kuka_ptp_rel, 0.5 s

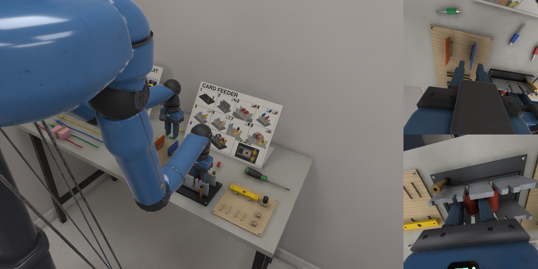R joints -5 8 91 0 -99 5, 483 -181 49, 0 0 -100, 1 100 0, 35. L joints -19 35 61 0 -97 18, 609 38 117, 0 0 -100, 0 -100 0, 30. Torso joints 802. Base. Camera -264 -582 855, 73 39 -57, 50 -86 5

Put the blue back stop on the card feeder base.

R: PTP_REL {A1 0.39, A2 0.63, A3 7.09, A4 0.00, A5 -7.70, A6 -0.90}
R: GRIP(40.4)
